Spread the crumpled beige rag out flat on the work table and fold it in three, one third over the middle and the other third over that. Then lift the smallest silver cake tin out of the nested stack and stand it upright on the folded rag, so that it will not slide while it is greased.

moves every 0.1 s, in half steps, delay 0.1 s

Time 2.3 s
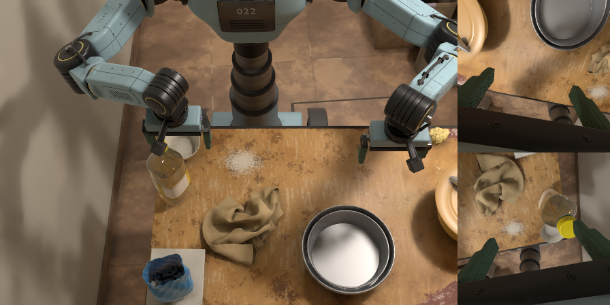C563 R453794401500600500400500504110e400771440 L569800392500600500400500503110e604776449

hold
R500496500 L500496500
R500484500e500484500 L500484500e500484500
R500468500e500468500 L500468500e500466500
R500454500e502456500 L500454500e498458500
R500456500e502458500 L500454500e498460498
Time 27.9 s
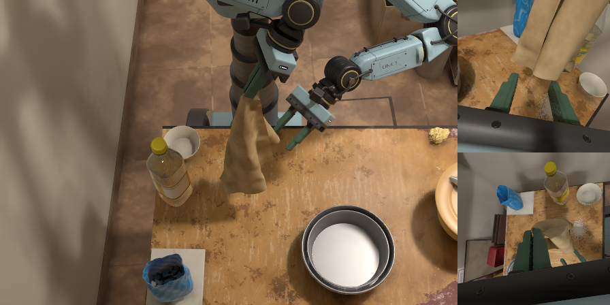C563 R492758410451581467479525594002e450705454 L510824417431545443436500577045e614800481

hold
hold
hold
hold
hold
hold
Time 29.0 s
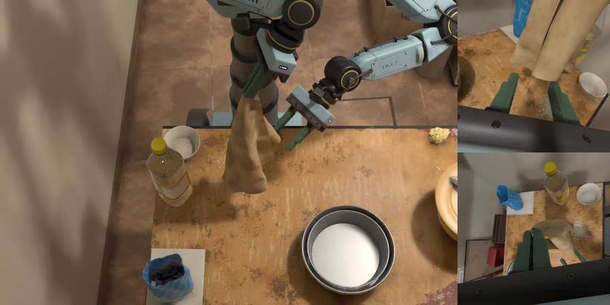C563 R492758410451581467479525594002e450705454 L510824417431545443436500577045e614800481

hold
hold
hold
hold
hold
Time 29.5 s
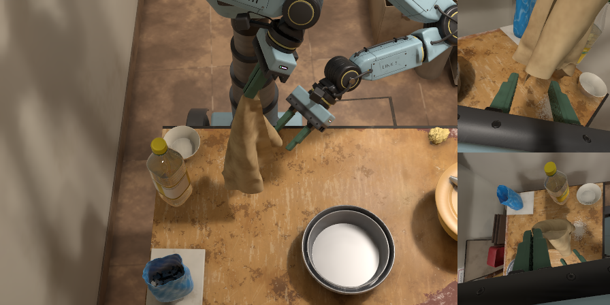C563 R492758410451581467479525594002e450705454 L510824417431545443436500577045e614800481

hold
hold
hold
hold
hold
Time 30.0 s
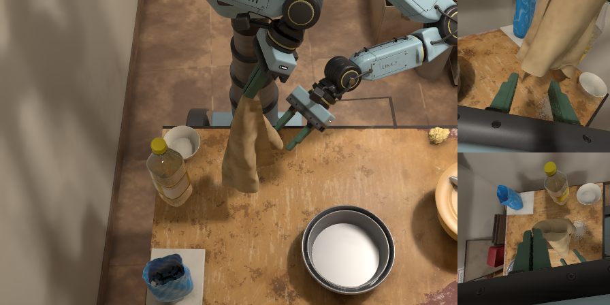C563 R492758410451581467479525594002e450705454 L510824417431545443436500577045e614800481

hold
hold
hold
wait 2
L498510490500514500500
L499520478500526500500
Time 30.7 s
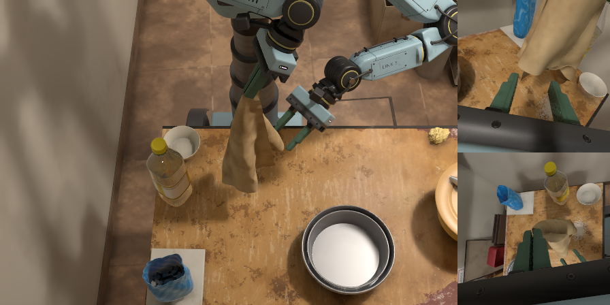C563 R492758410451581467479525594002e450705454 L510825417430545445438499578045e614800481

L502522471498530500500
L500520474498528502500
L494516477498522502500e497434440
L487514482498520502500e485430431
L475514486498516502500e473434429
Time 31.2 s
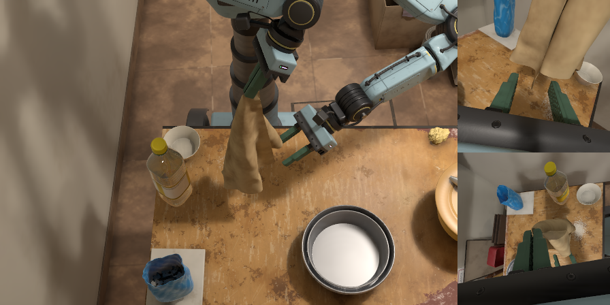C563 R492758410451581467479525594002e450705454 L509830410417543464460500592045e615782465

L467512485500512500500e470478452
L460510490502512498500e470528478
L459512494502512500460
L471506494500508500460
L488502498500504500463
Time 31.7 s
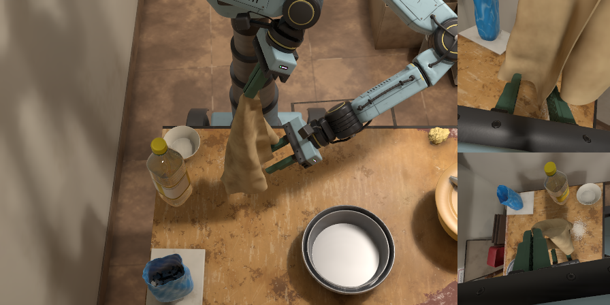C563 R492758410451581467479525594002e450705454 L499833406414543472469500595023e607784457

L498500498
hold
hold
hold
hold
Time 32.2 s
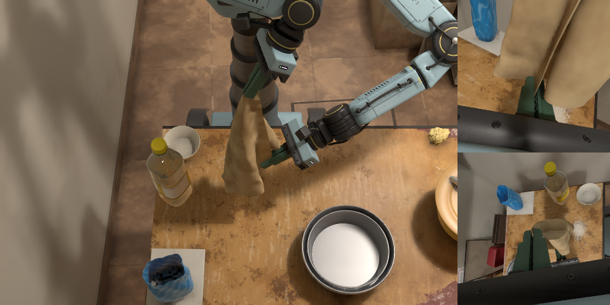C563 R492758410451581467479525594002e450705454 L499833406414543472469500595002e607785457

hold
hold
hold
hold
hold
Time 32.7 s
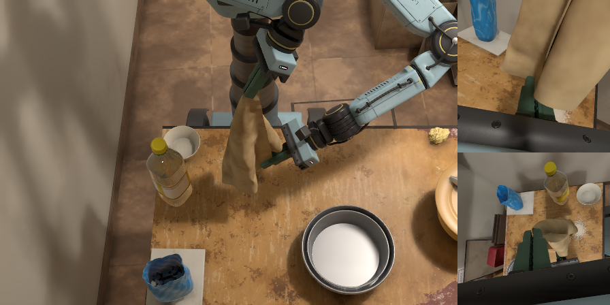C563 R492758410451581467479525594002e450705454 L499833406414543472469500595002e607785457

hold
hold
hold
hold
hold
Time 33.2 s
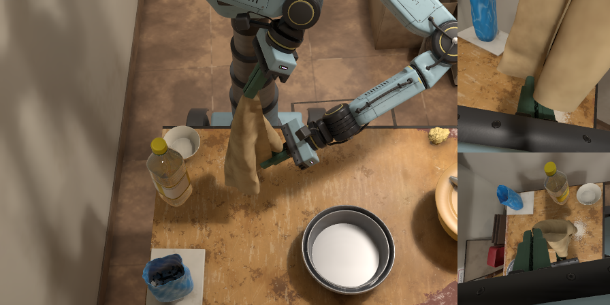C563 R492758410451581467479525594002e450705454 L499833406414543472469500595002e607785457

hold
hold
hold
hold
hold
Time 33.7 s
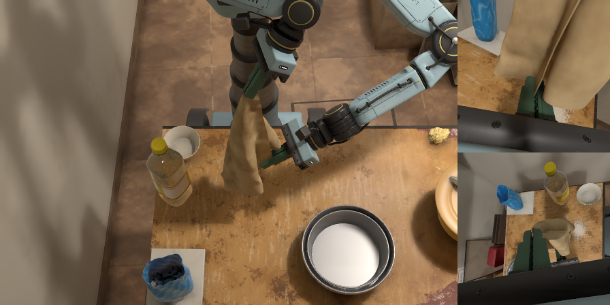C563 R492758410451581467479525594002e450705454 L499833406414543472469500595002e607785457

hold
hold
hold
hold
hold
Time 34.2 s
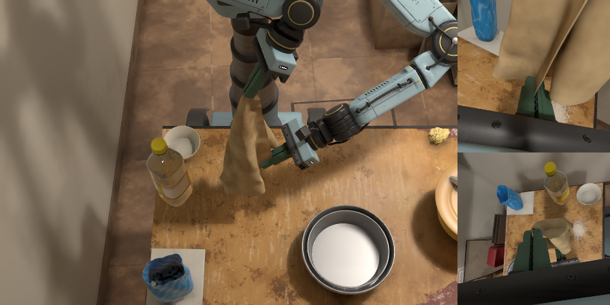C563 R492758410451581467479525594002e450705454 L499833406414543472469500595002e607785457

hold
hold
hold
hold
hold
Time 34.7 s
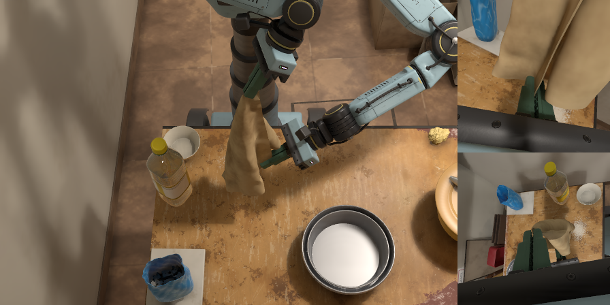C563 R492758410451581467479525594002e450705454 L499833406414543472469500595002e607785457

hold
hold
hold
hold
hold
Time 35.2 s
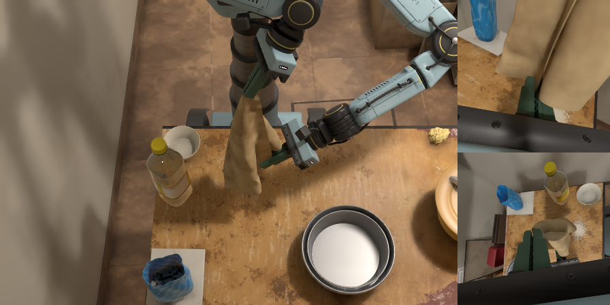C563 R492758410451581467479525594002e450705454 L499833406414543472469500595002e607785457

hold
hold
hold
hold
hold
